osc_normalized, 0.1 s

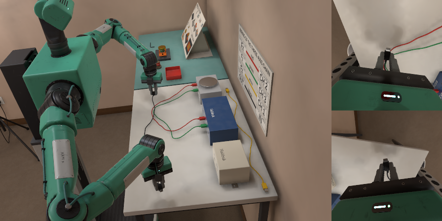R 374 -335 72, 0 0 -100, -95 -32 0, 16. L 361 343 72, -1 0 -100, 97 -26 -1, 16. Base. Camera 472 -1113 983, -3 81 -58, 99 -4 -12

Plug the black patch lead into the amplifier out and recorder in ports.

[0.068, 0.008, 0.003, 0.002, -0.004, 0.096, 1.00, 0.117, -0.076, 0.003, 0.001, -0.005, -0.103, 1.00, 0.000, 0.000, 0.000]
